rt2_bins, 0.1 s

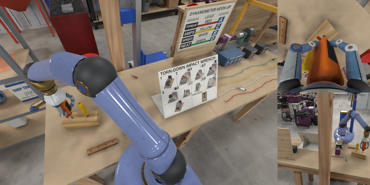R 492 323 162, 1 1 -100, 100 -2 1, 40, tips 0 -24 145, 22 15 146, -29 18 145. Base. Camera 11 121 732, 59 -25 -77, -39 -92 0

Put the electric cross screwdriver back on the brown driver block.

0 128 128 124 128 128 128 209 128 128 128 128 128 128 128 128 128 128 128 128
